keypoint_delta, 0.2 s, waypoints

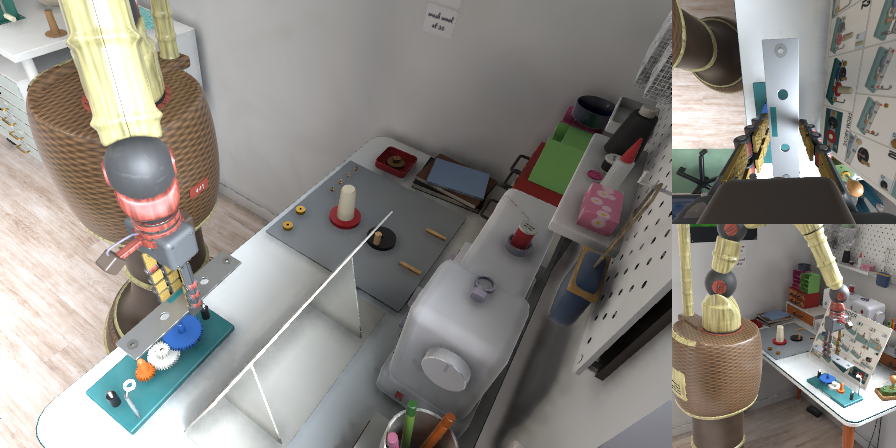R -211 629 430, 1 100 0, 84 -1 -54, 47. Base. Camera 1542, 6 71 70, 100 -8 0

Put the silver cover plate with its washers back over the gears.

R465517470506499493491500502
